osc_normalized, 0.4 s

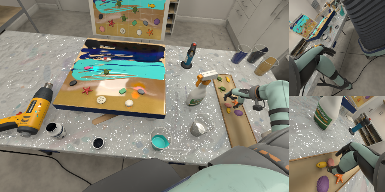R 253 -594 39, -10 0 -100, 99 12 -10, 26, tips 12 13 105, 12 66 105, 5 36 62. L 270 517 101, -7 -3 -100, -41 91 0, 81, tips 13 16 100, 18 -95 101, 3 -95 102. Base. Head -25 50. Camera 117 -32 610, 49 -27 -83, -42 -91 5

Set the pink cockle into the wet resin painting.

[0.004, -0.003, -0.003, 0.009, -0.053, 0.401, 0.35, 0.000, 0.000, 0.000, 0.000, 0.000, 0.000, 0.000, 0.000, 0.000, 0.000, 0.000, 0.000, 0.000, 0.000, 0.000, -1.00, 0.000, 0.000, 0.000, 0.000, 0.000, 0.000, 0.000, 0.000, 0.000, 0.000, 0.000, 0.000, 0.000, 0.000]
